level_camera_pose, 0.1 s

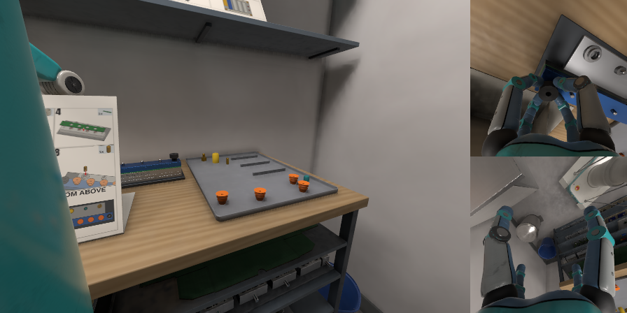R 400 74 7, 0 100 0, -64 0 77, 126, tips 0 -73 123, 72 0 123, 0 72 123, -72 0 123. L -446 154 493, 1 100 1, -8 -1 100, 25, tips 0 19 122, 19 0 122, 0 -19 122, -19 0 122. Base. Head 50 15. Camera 1117, 0 26 97, 100 0 0
R600518252500600500436500577126t500500500i500500500m500500500r500500500 L388539373501600501492499600025t500500500i500500500m500500500r500500500 B500500500 E500500

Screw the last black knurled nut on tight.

L388538373501600501491499600011t500501500i500500501m500500501r500500501
